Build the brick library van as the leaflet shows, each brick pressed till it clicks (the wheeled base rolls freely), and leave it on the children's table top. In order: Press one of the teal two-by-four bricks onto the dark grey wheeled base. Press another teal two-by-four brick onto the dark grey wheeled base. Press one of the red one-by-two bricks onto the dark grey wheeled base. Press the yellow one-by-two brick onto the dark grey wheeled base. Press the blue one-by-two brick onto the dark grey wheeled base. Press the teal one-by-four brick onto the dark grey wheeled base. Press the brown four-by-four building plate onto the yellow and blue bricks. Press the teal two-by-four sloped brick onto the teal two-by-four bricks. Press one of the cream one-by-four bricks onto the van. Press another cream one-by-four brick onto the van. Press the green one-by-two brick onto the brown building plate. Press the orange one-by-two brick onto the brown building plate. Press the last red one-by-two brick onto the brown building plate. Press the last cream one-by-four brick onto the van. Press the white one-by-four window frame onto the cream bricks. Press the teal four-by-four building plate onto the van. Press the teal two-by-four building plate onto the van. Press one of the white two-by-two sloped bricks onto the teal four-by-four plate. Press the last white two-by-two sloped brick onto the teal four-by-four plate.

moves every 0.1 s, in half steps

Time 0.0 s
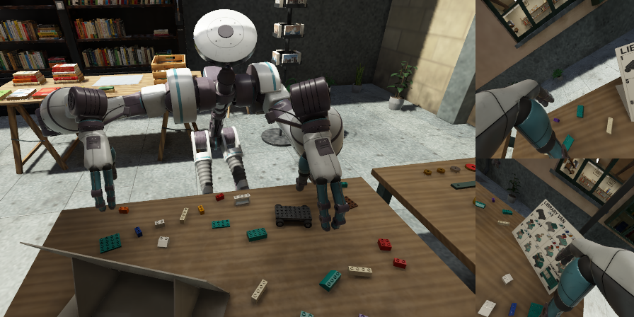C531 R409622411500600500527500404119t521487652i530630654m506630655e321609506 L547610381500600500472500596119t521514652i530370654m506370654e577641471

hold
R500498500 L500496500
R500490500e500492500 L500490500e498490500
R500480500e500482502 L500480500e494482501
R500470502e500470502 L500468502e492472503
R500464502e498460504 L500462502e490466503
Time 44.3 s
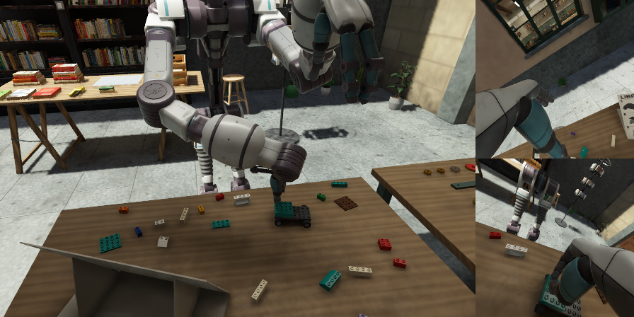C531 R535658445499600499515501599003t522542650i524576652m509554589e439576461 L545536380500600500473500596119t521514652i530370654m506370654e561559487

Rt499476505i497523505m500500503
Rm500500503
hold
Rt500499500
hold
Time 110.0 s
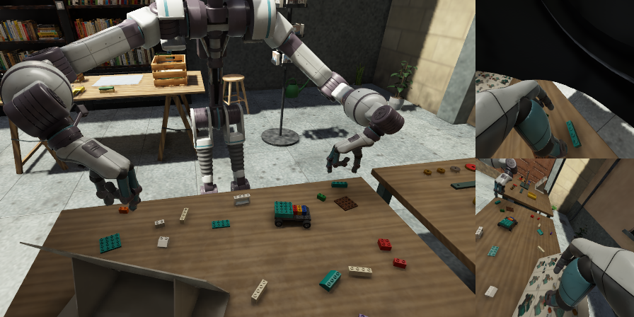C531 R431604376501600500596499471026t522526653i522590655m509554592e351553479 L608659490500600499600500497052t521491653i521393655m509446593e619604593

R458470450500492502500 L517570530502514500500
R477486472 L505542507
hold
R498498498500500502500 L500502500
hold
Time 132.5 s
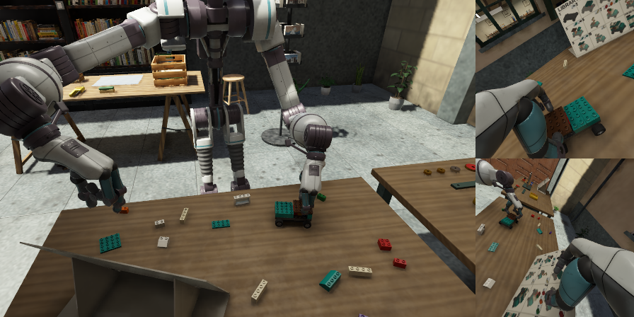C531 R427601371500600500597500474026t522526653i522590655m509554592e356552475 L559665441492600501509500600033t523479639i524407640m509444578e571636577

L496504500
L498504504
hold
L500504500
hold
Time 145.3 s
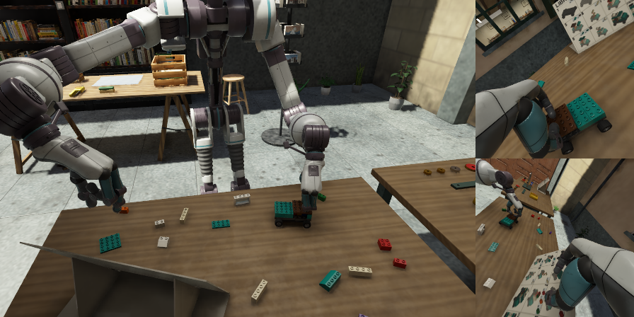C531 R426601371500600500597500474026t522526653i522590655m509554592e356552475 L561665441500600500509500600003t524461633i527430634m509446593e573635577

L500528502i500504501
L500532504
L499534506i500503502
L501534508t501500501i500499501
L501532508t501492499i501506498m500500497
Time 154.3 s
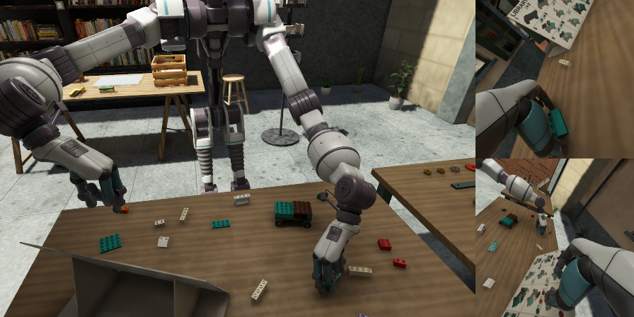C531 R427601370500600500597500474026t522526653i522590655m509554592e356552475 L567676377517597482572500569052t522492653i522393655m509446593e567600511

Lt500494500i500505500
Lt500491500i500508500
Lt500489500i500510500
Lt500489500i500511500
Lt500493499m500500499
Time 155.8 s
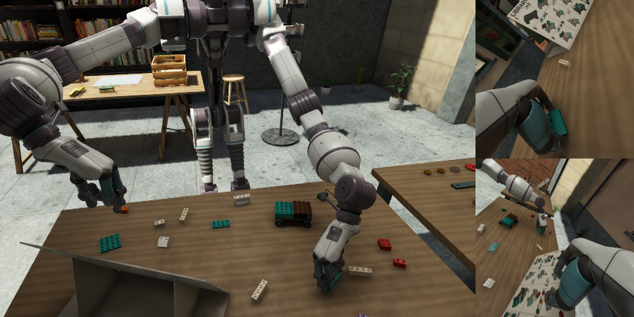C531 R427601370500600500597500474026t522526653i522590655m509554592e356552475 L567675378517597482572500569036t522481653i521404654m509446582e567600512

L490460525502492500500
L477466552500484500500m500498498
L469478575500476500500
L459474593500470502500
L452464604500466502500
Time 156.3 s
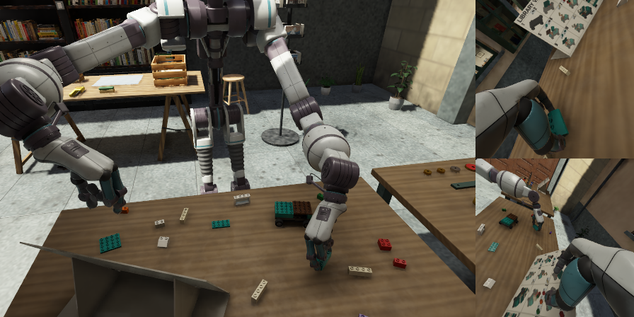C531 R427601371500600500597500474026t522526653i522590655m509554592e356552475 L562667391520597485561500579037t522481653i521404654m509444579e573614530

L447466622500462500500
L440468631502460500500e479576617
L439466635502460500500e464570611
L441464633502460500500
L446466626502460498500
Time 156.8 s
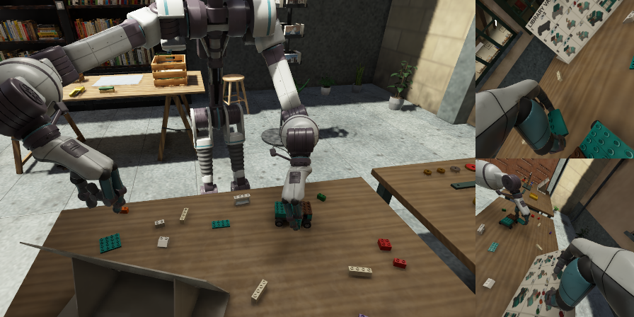C531 R427601370500600500597500474026t522526653i522590655m509554592e355552475 L548658423523597492531501595037t522481653i521404654m509444579e568632559

L447472614502462498500
L456484588502470498500
L469498557502480500500
L483514529504488498500
L493524507
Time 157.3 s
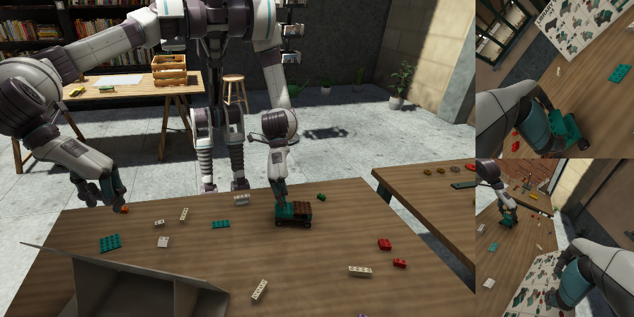C531 R427601371500600500597500474026t522526653i522590655m509554592e356552475 L539655443524597497509501600037t522481653i521404654m509444579e559639573

L498522500
hold
hold
hold
hold
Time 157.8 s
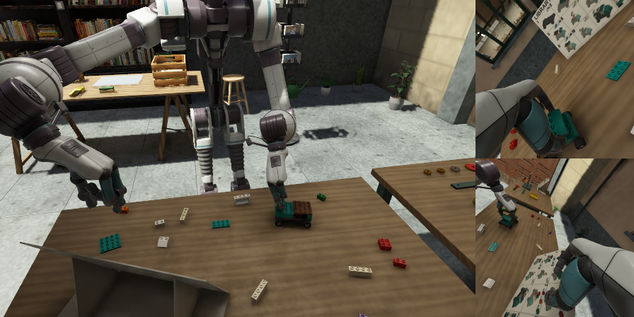C531 R427601371500600500597500474026t522526653i522590655m509554592e356552475 L538657443525597498509500600037t522481653i521404654m509444579e558640574

hold
hold
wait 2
L500508502
L500516504498500498500
L500520504
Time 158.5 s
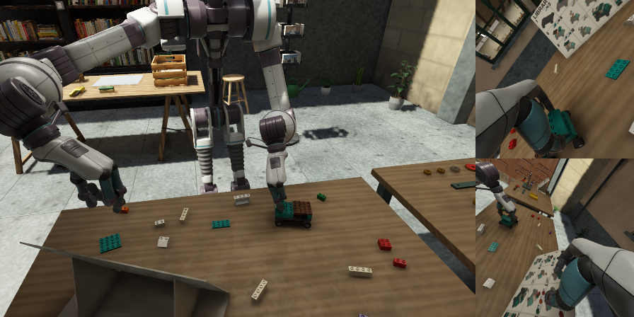C531 R427601370500600500597500474026t522526653i522590655m509554592e356552475 L538659444525597498509500600037t522481653i521404654m509444579e558640575

L500516502500500498500
L500508500
L500504500
hold
L500502500
L500504500
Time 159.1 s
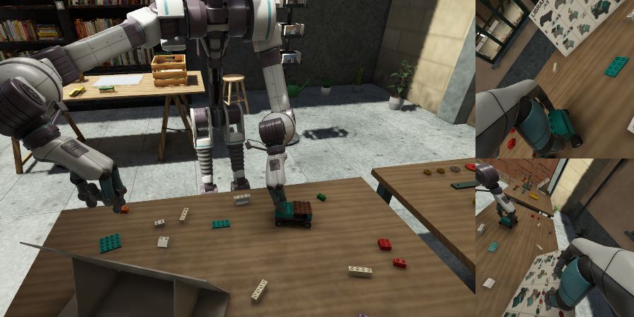C531 R427601370500600500597500474026t522526653i522590655m509554592e356552475 L538661444526597498509500600037t522481653i521404654m509444579e558640575

L498508500
L498506498
L498504496
L499502492
L499502492t502464492
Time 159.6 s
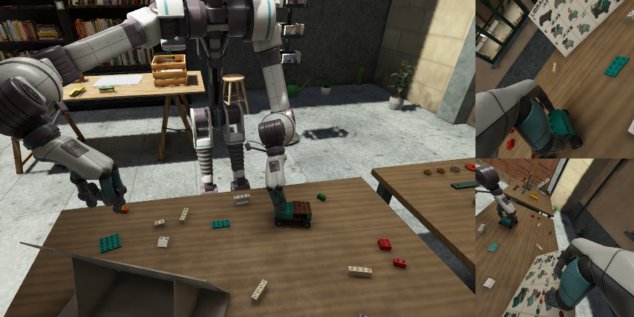C531 R427601371500600500597500474026t522526653i522590655m509554592e356552475 L538662443526597498509500600037t521481653i521404654m509444579e557640575

L500504496
L500504502
L501504506
hold
L500506502
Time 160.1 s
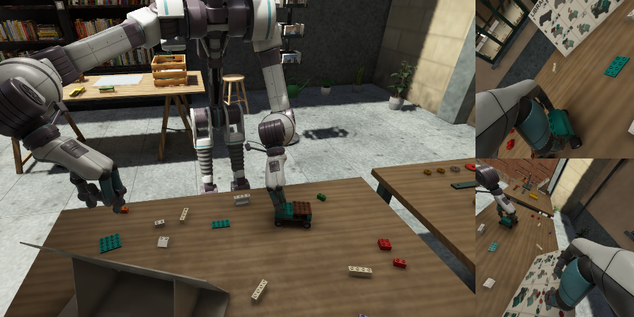C531 R427601370500600500597500474026t522526653i522590655m509554592e356552475 L538662443526597498509500600036t521481653i521404654m509444579e557640575

L500508500
L500512500
L500518500
L500522502
L500526502
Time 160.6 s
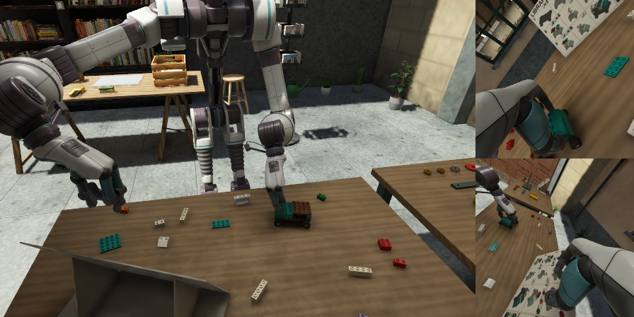C531 R426601371500600500597500474026t522526653i522590655m509554592e356552475 L538663443526597498508500600036t520481653i521404654m509444579e557640575

L502526502
hold
hold
hold
hold
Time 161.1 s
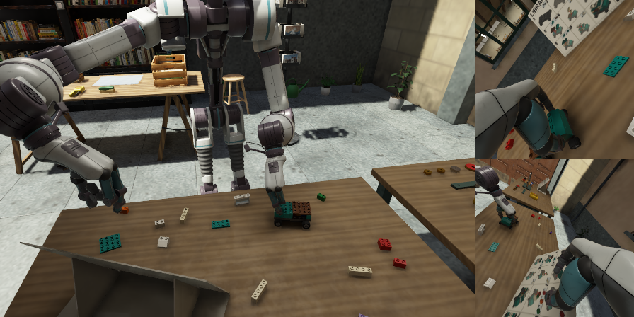C531 R426602371500600500597500474026t522526653i522590655m509554592e356552475 L538663443526597497508500600036t519481653i521404654m509444579e557640576

hold
L504512502t503473495i504527495
L504506502t501491499i501509499
L504502500t500501500i500501500
Li500500501
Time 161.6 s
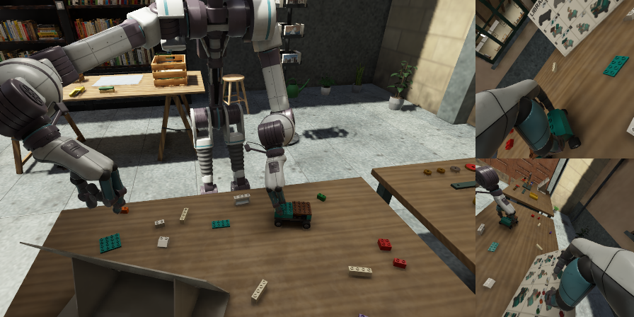C531 R427602370500600500597500474026t522526653i522590655m509554592e355552475 L538663443526597498508500600039t519482653i521402654m509444579e557640576

L502500500t500501500i501500500
L500496502t500501500i500499500
L500478500t500503500i500498500
L505462494500496500500t501507500i500494500m500501505
L524450474500482502500t501509500i500491500m500500507e512486457
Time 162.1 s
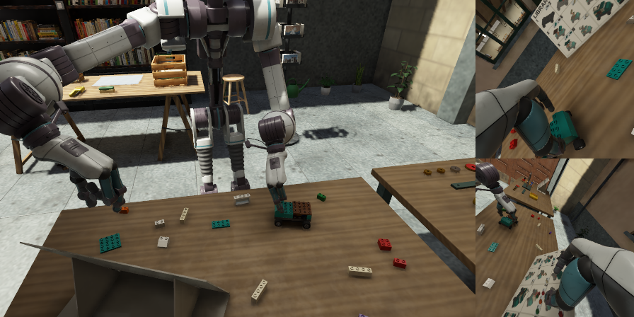C531 R427601370500600500597500474026t522526653i522590655m509554592e355552475 L539658443526597498507500600046t520488653i521397655m509445581e557640574

L547456450501462506500t501506500i500494500m500500507e525476430
L571472422501444510500t501503500m500500507e533464409
L583494407499434512500t501500500m500501506e523460400
L585504401497430512500m500501506e522454398
L581502403495430510500e524446396
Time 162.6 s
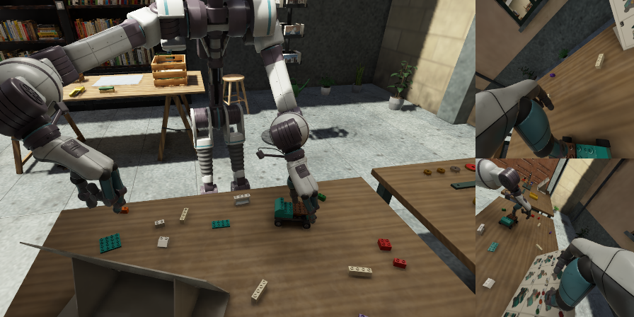C531 R427601370500600500597500474026t522526653i522590655m509554592e355552475 L557654422514599509456498590052t521492653i521393655m509446592e563631552

L583498403493428509500e528436396
L587498404491428507500e526428396
L587502406489428507500e504430396
L587502406487430505500e475432397
L585500407487430505500e460428394
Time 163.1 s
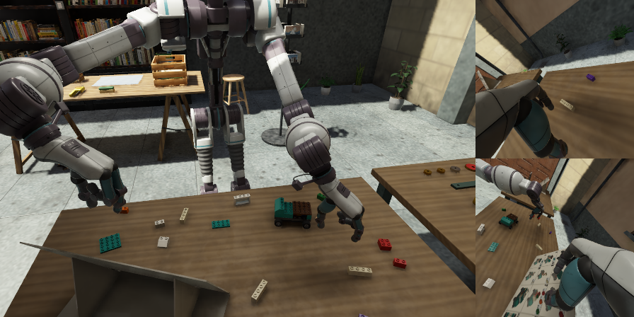C531 R427601371499600500597500474026t522526653i522590655m509554592e355552475 L576653401503600507415498553052t521491653i521393655m509446593e565614525

L582504413488434503500e458414392
L567532430490444499500
L549558446492458497500
L525568470494476497500
L511556487
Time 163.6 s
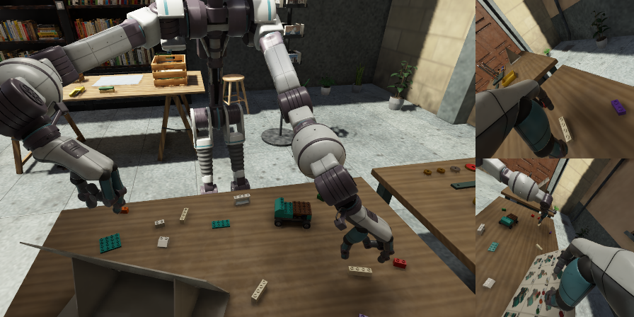C531 R427602370500600500597500474026t522526653i522590655m509554592e356552475 L591663384499600501401499511052t521491653i521393655m509446593e555593502

L500534498
L500514500
hold
hold
hold
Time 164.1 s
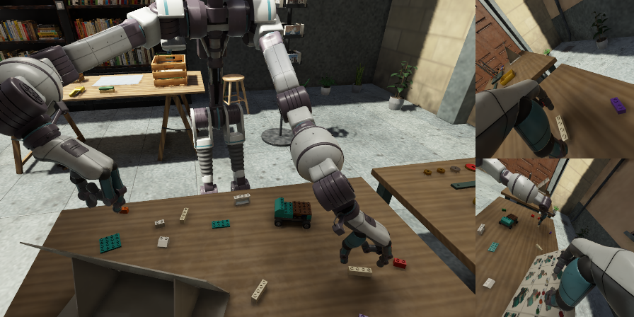C531 R427601371500600500597500474026t522526653i522590655m509554592e355552475 L591666384500600500401500512052t521491653i521393655m509446593e554593502

hold
hold
hold
L502512500
L502524500
L502534500
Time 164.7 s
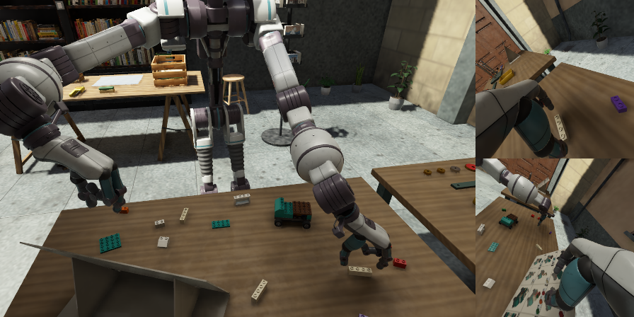C531 R427601371500600500597500474026t522526653i522590655m509554592e356552475 L591669384500600500401500512052t521491653i521393655m509446593e553592501

L502534498
L500532500
L498526500
L498516502
hold
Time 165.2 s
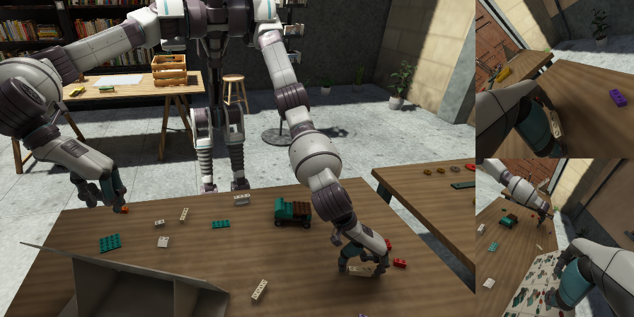C531 R427601370500600500597500474026t522526653i522590655m509554592e356552475 L591675384500600500401500512052t521491653i521393655m509446593e551589498

hold
Lt500498500
Lt500494500i500504500
Lt500491500i500507500
Lt500489500i500510500
Lt500491500i500510500
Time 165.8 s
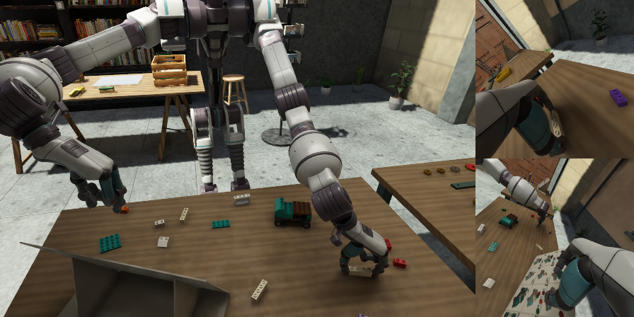C531 R427601370500600500597500474026t522526653i522590655m509554592e356552475 L591675384500600500401500512040t521483653i521399655m509446593e551589499

Lt500493499i501507499m500500499
Lt502482497i503518497m500500496
Lt502469494i504530494
Lt502467493i504531494m500500496
Lt503465492i505534492m500500496
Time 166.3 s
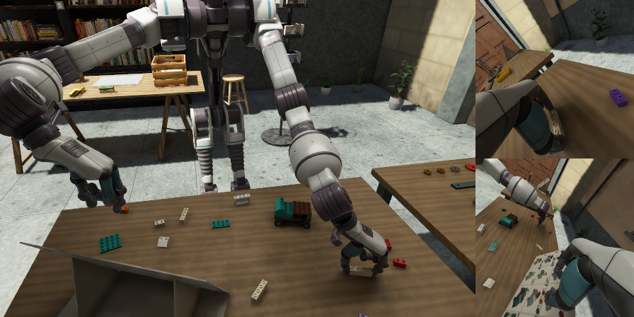C531 R427601370500600500597500474026t522526653i522590655m509554592e356552475 L591675384500600500401500512036t521480653i521403654m509446589e551589499

Lm500500496
Li505534493m500500496
Lt503467493i504533493m500500496
Lt503468493i503532493m500500496
L500490500t503470494i503529494m500500496
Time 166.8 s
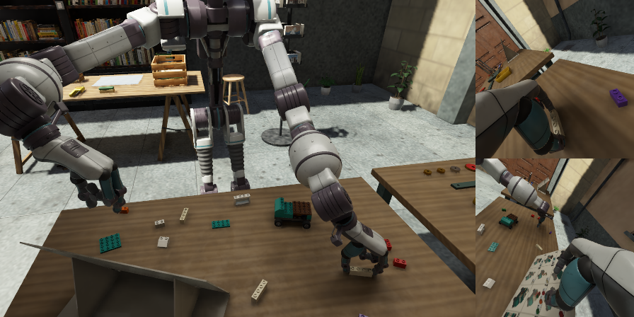C531 R427601370500600500597500474026t522526653i522590655m509554592e356552475 L591675384500600500401500512035t521480653i522403654m509445582e551589499

L500470500t502472494i503528495m500499497
L500444504500502500500t502473495i504526496m500499498
L495422508500506500500t502474495i504525496
L486416519500516500500t502475496
L477420532500526500500i503525496
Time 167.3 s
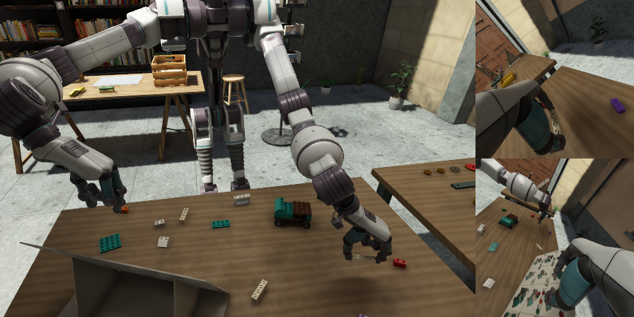C531 R427601370500600500597500474026t522526653i522590655m509554592e356552475 L590663385500600500401500515036t522480653i522402655m509444579e556598506

L467436549502536500500t502474495i503526495e547572579
L454460566502550500500t502473495i503527495e553578597
L444482583502562500500e556580616
L433498594502570502500e557576626
L428500600502574502500e561560626
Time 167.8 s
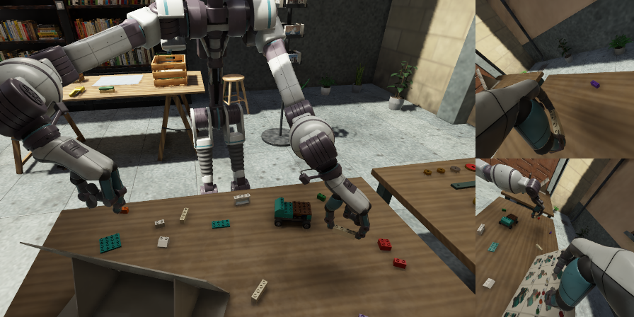C531 R427601370500600500597500474026t522526653i522590655m509554592e356552475 L580651400501600499415501552036t522480653i522402654m509444579e569617532

L424504601502576502500e563546620
L423502599502576502500e564530614
L423504599502576504500e567514605
L425502599502576504500
L429500594504574504500
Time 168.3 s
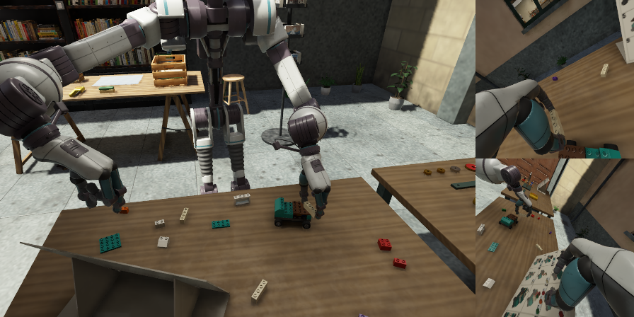C531 R427601370500600500597500474026t522526653i522590655m509554592e356552475 L559651427502600499470502595036t522480653i522402654m509444579e585624560

L436504588504568504500
L454510564502550504500
L470522539502532504500
L487530515
L497532506502506502500
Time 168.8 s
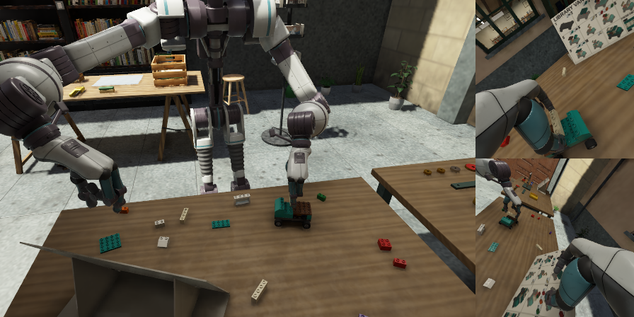C531 R427601371500600500597500474026t522526653i522590655m509554592e356552475 L548654441501600499508501600036t522480653i522402654m509444579e594622571

L500524502
hold
hold
hold
hold
